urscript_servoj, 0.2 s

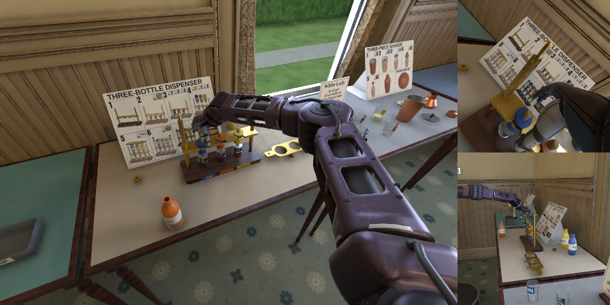R joints 90 35 -104 68 75 -39 33, 677 -160 171, 8 5 -100, 98 20 8, 76, tips 12 -5 104, 20 84 105, 5 84 105, -8 34 56, -18 33 50. Torso joints 649. Base. Head -23 43. Camera 129 -34 615, 67 -28 -68, -39 -92 0
servoj([1.5778, 0.6042, -1.8150, 1.1894, 1.3153, -0.6751, 0.5799])
rq_move(14)
set_thumb([0.012, -0.005, 0.104])
set_index([0.020, 0.084, 0.105])
set_middle([0.005, 0.084, 0.105])
set_ring([-0.008, 0.034, 0.056])
set_little([-0.018, 0.033, 0.050])
set_torso([0.649])
set_base([0.000, 0.000, 0.0000])
set_head([-0.3977, 0.7517])

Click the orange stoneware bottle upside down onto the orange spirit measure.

servoj([1.5793, 0.7199, -1.7699, 1.3356, 1.4445, -0.6542, 0.5651])
rq_move(15)
set_thumb([0.012, -0.004, 0.104])
set_ring([-0.008, 0.033, 0.055])
set_little([-0.017, 0.033, 0.050])
set_base([0.000, 0.000, 0.0002])
